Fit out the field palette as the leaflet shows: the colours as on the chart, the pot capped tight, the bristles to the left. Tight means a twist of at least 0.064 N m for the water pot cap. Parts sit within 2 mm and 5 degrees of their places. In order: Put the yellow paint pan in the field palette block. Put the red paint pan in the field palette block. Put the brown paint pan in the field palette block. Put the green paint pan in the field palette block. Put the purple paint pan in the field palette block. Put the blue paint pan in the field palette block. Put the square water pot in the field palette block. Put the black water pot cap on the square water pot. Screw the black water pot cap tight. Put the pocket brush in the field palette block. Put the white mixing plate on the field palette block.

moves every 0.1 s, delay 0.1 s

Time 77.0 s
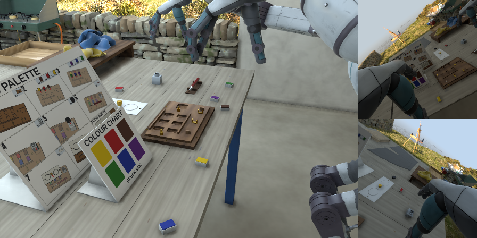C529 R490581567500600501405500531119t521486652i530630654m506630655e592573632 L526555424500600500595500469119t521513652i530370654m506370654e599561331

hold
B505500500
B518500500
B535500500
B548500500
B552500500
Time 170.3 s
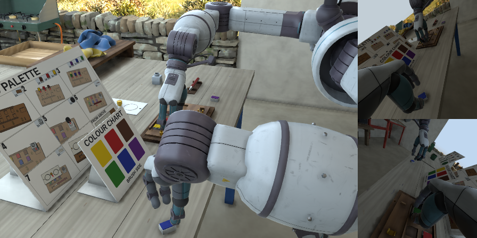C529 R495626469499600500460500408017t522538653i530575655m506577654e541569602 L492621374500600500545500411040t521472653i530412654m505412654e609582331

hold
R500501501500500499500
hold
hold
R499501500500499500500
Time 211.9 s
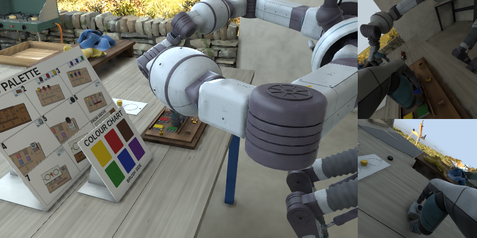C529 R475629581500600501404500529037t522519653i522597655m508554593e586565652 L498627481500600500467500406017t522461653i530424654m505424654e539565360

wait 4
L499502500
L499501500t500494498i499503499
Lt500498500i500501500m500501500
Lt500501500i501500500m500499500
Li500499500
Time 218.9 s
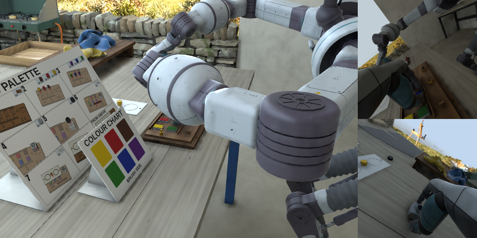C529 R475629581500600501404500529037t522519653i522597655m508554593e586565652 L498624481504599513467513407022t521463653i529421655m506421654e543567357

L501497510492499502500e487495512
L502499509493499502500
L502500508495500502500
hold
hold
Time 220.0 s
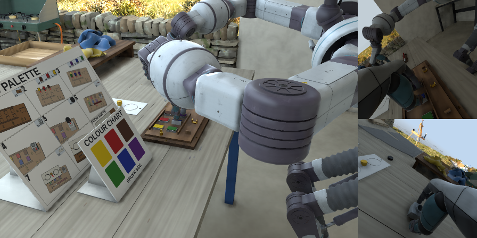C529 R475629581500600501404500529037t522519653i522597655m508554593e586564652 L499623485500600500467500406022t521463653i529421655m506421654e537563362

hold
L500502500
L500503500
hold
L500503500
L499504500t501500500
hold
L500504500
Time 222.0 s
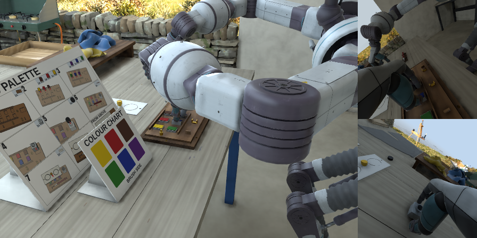C529 R475628581500600501404500529037t522519653i522597655m508554593e586564652 L499624485499600499467499406022t521463653i529421655m506421654e537564362

hold
L499502500501500499500t501502500
hold
L500502499
hold
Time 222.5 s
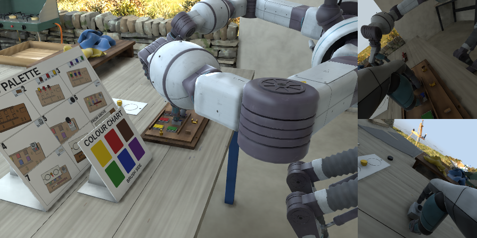C529 R475629581500600501404500529037t522519653i522597655m508554593e586564652 L498624485499600500467499406022t522464653i529421655m506421654e537563362

hold
hold
L500502499
hold
L500502499
L500502499
hold
L500502498t500502501
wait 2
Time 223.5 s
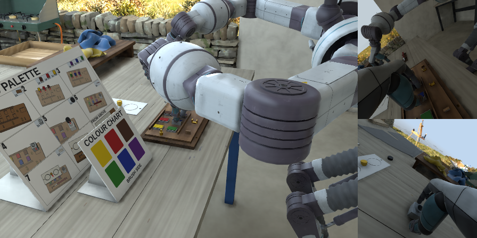C529 R475629581500600501404500529037t522519653i522597655m508554593e586564652 L498624484500600500467500406023t522464653i529421655m506421654e537563362

hold
L499500499t500499500
L499501499t500498500
hold
L500502500
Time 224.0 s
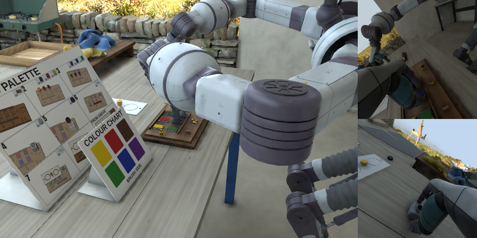C529 R475629581500600501404500529037t522519653i522597655m508554593e586564652 L498625484500600500467500405023t522465654i529421655m506421654e538564362

L500502499t500498499
hold
hold
Lt500498499
hold
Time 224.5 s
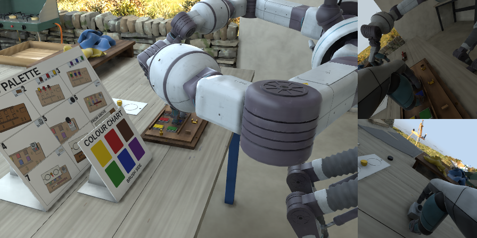C529 R475629581500600501404500529037t522519653i522597655m508554593e586564652 L498625484500600500467500406023t521464653i529421655m506421654e538564361

hold
hold
L500499500
L500497500t500498500
L500495500
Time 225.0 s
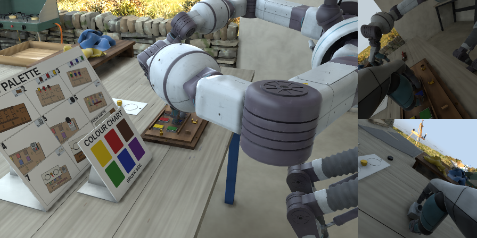C529 R475629581500600501404500529037t522519653i522597655m508554593e586564652 L498625484500600500467500406022t521463653i529421655m506421654e538564361

L501494500
L501494502t500501500
L501495504
L501497506
L502498507
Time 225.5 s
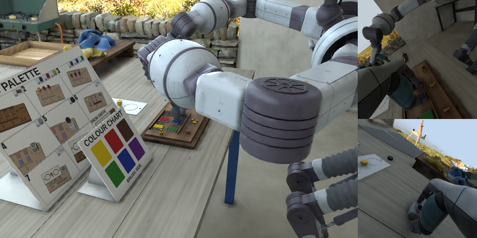C529 R475629581500600501404500529037t522519653i522597655m508554593e586564652 L498622485500600500467500406021t521463653i529421655m506421654e538563362

L502499507
L502499507
L502500504
hold
hold
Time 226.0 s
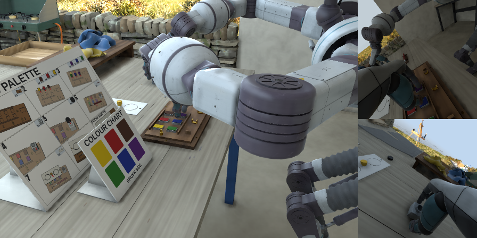C529 R475629581500600501404500529037t522519653i522597655m508554593e586564652 L499622487500600500467500406022t521463653i529421655m506421654e536562364

hold
L499498500
L499497500
L500494500
L501491499
L501486499
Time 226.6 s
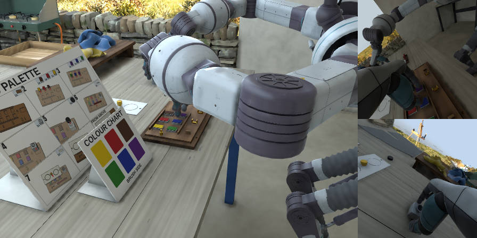C529 R475629581500600501404500529037t522519653i522597655m508554593e586564652 L499620487500600500467500406022t521463653i529421655m506421654e536562363

L501483498
L502481494
L504481489500499500500t500502501i500498500m500498500
L506485483500495500500
L507488479500490500500t500501500
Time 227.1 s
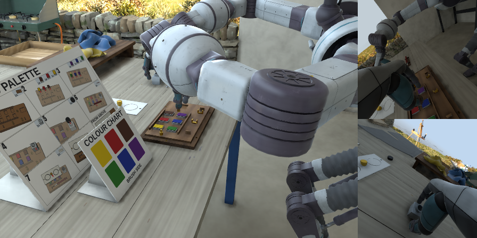C529 R475629581500600501404500529037t522519653i522597655m508554593e586564652 L501612484500600500468500405024t521464653i529420655m505420654e538559361

L508490476500486499500t500501500i500498500m500498500
L510491476500484499500i500500499m500499500
L511491476500483500500t500503500i500498500m500498500
L511491476500483500500t500501500i500499500m500499500
L510491476500484500500t500503500i500497500m500497500
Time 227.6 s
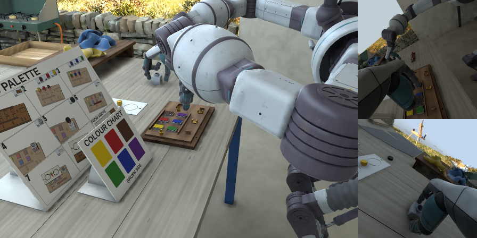C529 R475629581500600501404500529037t522519653i522597655m508554593e586564652 L505607472500600500494500400028t521466653i530418655m505418655e553562350

L509492476500484500500t500501500i500499500m500499500
L509492477500484500500t500503500i500497500m500497500
L510492477500483500500t500501500i500499500m500499500
L510492476500483500500t501503500i500497500m500497500
L509492475500484500500t501501500i500499500m500499500
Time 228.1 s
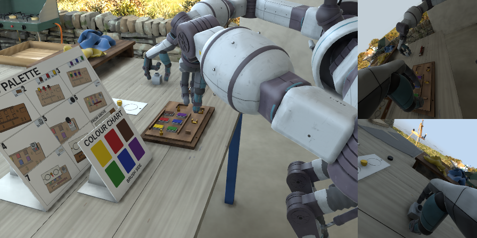C529 R475629581500600501404500529037t522519653i522597655m508554593e586564652 L510603460500600500523500403034t521469653i530415655m505415655e569568341

L509491475499484500500t500503500i500497500m500497500
L509490476499484500500t500501500i500499500m500499500
L508490477500484500500t500503500i500497500m500497500e527510491
L507491476500484500500t500501500i500499500m501500500
L508492475500483499500t500504500i500497500m500497500
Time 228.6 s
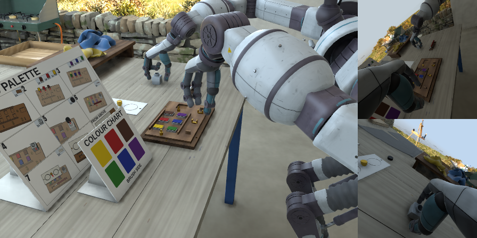C529 R475629581500600501404500529037t522519653i522597655m508554593e586564652 L514598448499600501549501413040t521472653i530412655m505411655e585576335

L508491475499483500500t500501500i500499500m500499500
L508491475499484500500t500504500i500497500m500497500
L507492476500484500500t500501500i500499500m500499500
L507492476500483500500t500503500i500497500m500497500
L508492476499483499500t500501500i500499500m500499500
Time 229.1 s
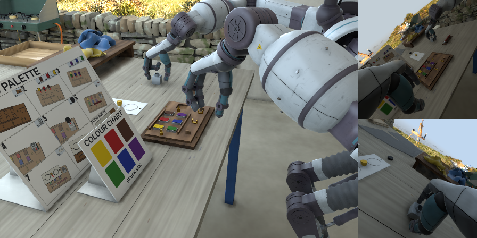C529 R475629581500600501404500529037t522519653i522597655m508554593e586564652 L518594435500600501572501431046t521475653i530409655m506409655e598582332

L508492476499484500500t500503500i500497500m500497500
L509493478499485500500t500501500i500499500m500499500
L509494480500487500500t500504500i500497500m500497500
L508495483500489499500t500501500i500499500m500499500
L505495486499491500500t500504500i500497500m500497500e511500499
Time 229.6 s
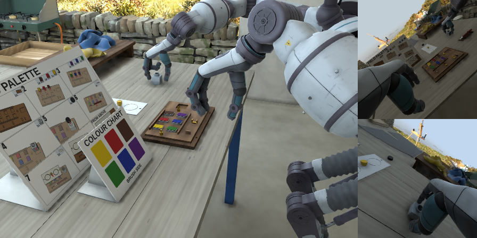C529 R475629581500600501404500529037t522519653i522597655m508554593e586564652 L522590424500600501588501452053t521478653i530406655m506405655e608588332

L504496489499493500500t501501500i500499500m500499500e509500499
L503497493499495500500t501503500i500497500m500497500
L502498496
L501500498500499499500t500502500
L500500499
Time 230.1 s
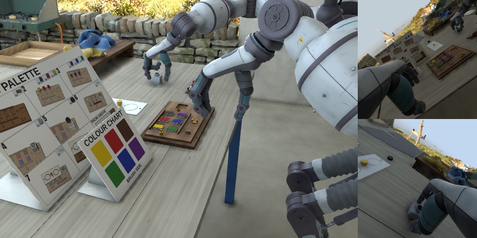C529 R475629581500600501404500529037t522519653i522597655m508554593e586564652 L524588420500600500592500461059t522481653i530402655m506402655e612588332

hold
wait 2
R499500500t500501500i500499500
Rt500505500i500495499m500500499
R499500500t500502500i500498500m500500499
Rt500504500i500496500m500499500
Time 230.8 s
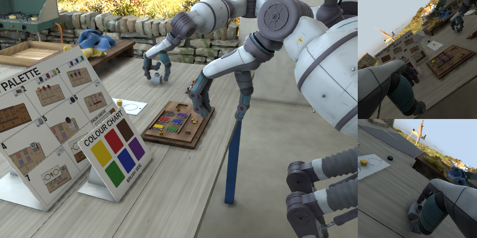C529 R475629581500600501404500529034t522520653i522595655m509554593e586564652 L524588420500600500592500461060t521482653i530402655m506402655e612588332

Rt500504500i501496500m500500501
Ri501495500
Rt499504500i500495500
Rt500504500i500495500
Rt500504500i500495500
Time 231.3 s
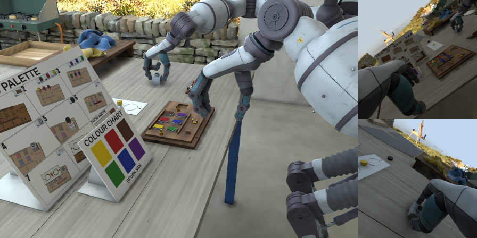C529 R475629581500600501404500529026t522525653i522589655m509554593e586564652 L524588420500600500592500461060t521482653i530402655m506402655e612588332

Rt500504500i500495500
Rt500504500i501495500
Rt499500500i500499500
Rt500504499i500495499m500500499
Rt501510498i501490498m500499496
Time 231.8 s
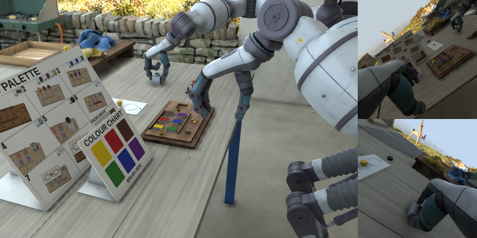C529 R475629581500600501404500529020t521529653i523584655m509554593e586564652 L524588420500600500592500461060t521482653i530402655m506402655e612588332

Rt501514497i502486496
Rm500500496
Rt501515497i502486497m500500496
Rm500500496
Rt502515497m500500496
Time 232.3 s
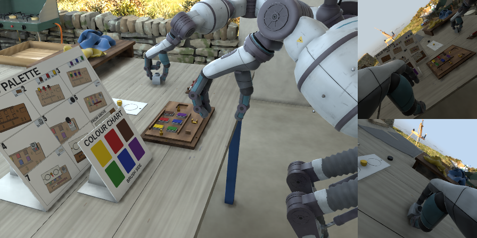C529 R475629581500600501404500529018t521530653i523582654m509554588e586564652 L524588420500600500592500461060t521482653i530402655m506402655e612588332

hold
Rm500500496
hold
Ri502486496m500500496
R500499500
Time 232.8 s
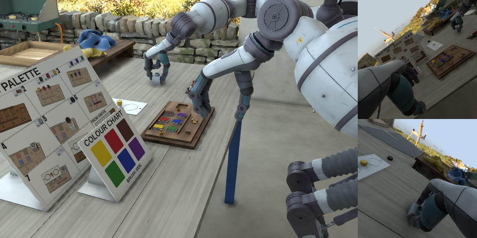C529 R475629581500600501404500529017t521530653i523582655m509554582e586564652 L524588420500600500592500461060t521482653i530402655m506402655e612588332

R500496500m500501498
R499491500
R499485501
R500479498
R503473494
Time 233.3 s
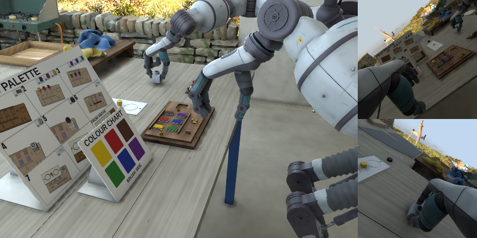C529 R475626581500600501404500529018t521530653i523582655m509555579e586563652 L524588420500600500592500461060t521482653i530402655m506402655e612588332

R506475485500501500500e496486496
R510483475e491486492
R513492465500501500500
R516498461500502499500
R517502462500502499500
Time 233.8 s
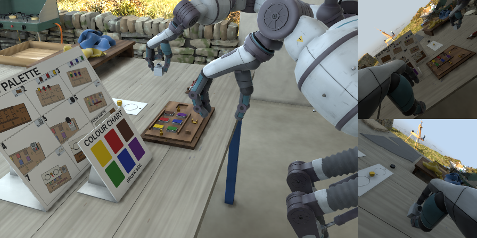C529 R478615572500600501405500531018t521530653i523582655m509555579e584558650 L524588420500600500592500461060t521482653i530402655m506402655e612588332

R516501463500502500500e483495487
R515501463500502500500e481492484
R514499463
R513498464500502499500
R513499465
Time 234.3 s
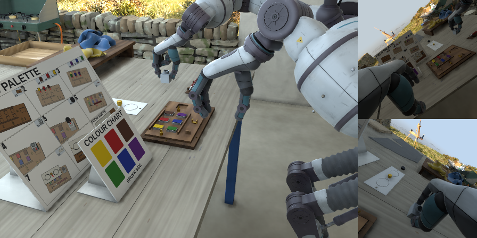C529 R486616553500600501406500534018t521530653i523582655m509555579e574556643 L524588420500600500592500461060t521482653i530402655m506402655e611589332

R513500465500502500500
R513500463e478495477
R514500462500502500500e478493476
R514500463e478494474
R515500465500502499500e479497475
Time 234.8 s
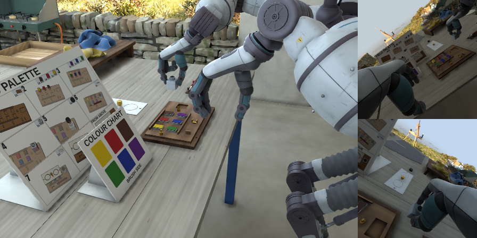C529 R493616535500600500407500537018t521530653i523582655m509555579e564554632 L524588420500600500592500461060t521482653i530402655m506402655e611589332

R516502466500502499500e479498473
R515503468e481497474
R513507470
R509512477
R506516486
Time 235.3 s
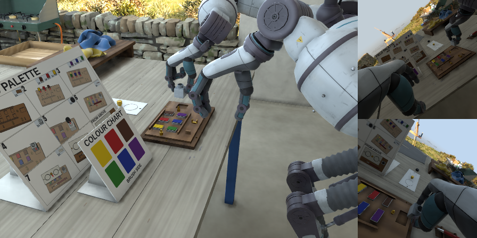C529 R500617518500600500408500540018t521530653i523582655m509555579e554553620 L524588420500600500592500461060t521482653i530402655m506402655e612588332

R503516493
R501512497
R499507499
hold
hold
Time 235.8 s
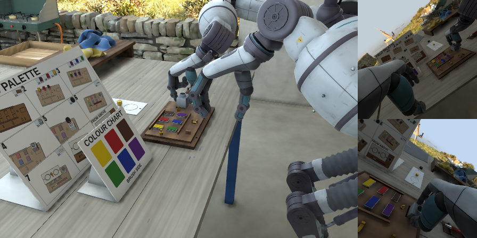C529 R501624514501600501408500539018t521530653i523582655m509555579e551557616 L524588420500600500592500461060t521482653i530402655m506402655e612588332

hold
R500499499
R500499498
R499499497
R499500497
R499500498
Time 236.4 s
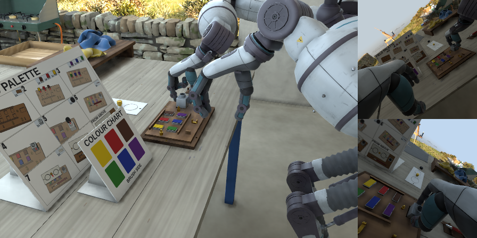C529 R501623513501600500408500539018t521530653i523582655m509555579e550557616 L524588420500600500592500461060t521482653i530402655m506402655e612588332

R500499498t503515497i502487497m500501500
R500499499
hold
hold
hold
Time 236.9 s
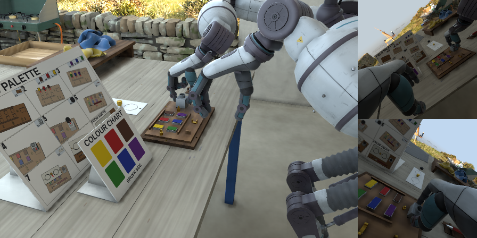C529 R501623513501600501408500539018t523530653i523582655m509556579e550557615 L524588420500600500592500461060t521482653i530402655m506402655e612588332

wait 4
R501501500
hold
R500501500
R499501500
hold
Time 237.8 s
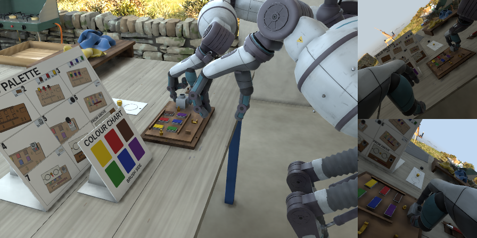C529 R501624513501600500408500539018t523531653i523582655m509556579e550557615 L524588420500600500592500461060t521482653i530402655m506402655e612588332

R500502500
R500502500
R500503500
hold
R500500500
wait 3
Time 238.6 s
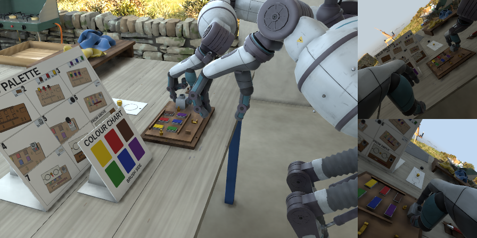C529 R501624513501600500408500539018t523531653i523582655m509556579e550557615 L524588420500600500592500461060t521482653i530402655m506402655e612588332

Rt500514497
hold
hold
R501500500
R501499500
R501498501
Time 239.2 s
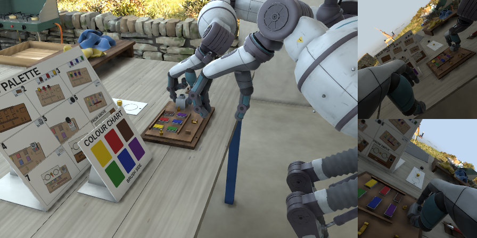C529 R501624513501600500408500539018t522531653i523582655m509556579e550557615 L524588420500600500592500461060t521482653i530402655m506402655e612588332

R501498502500499500500
R501499502500498500500
R501501501500498500500
hold
R500501500
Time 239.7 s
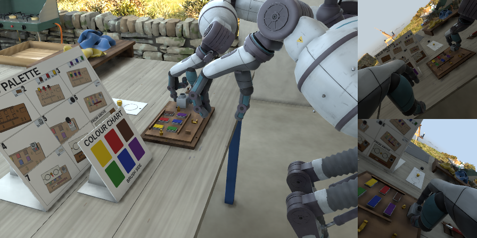C529 R502623513501600500407500538018t522531653i523582655m509556579e551557616 L524588420500600500592500461060t521482653i530402655m506402655e612588332

hold
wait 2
R500500500500499500500
R499500500
hold
R499501500
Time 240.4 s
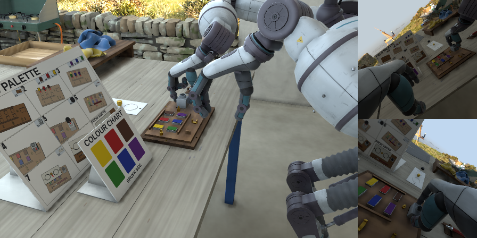C529 R501624513501600501407500537018t522531653i523582655m509556579e551558616 L524588420500600500592500461060t521482653i530402655m506402655e612588332

hold
R499501500
R499501500
R499502500
hold
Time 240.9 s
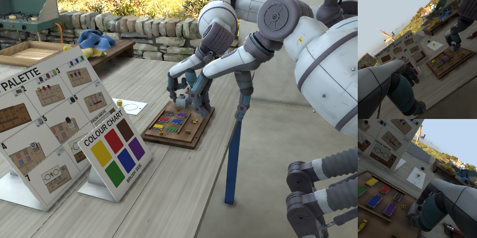C529 R501624513501600501407500537018t522531653i523582655m509556579e551558616 L524588420500600500592500461060t521482653i530402655m506402655e612588332

hold
R500501500
R500502500
hold
R500501500
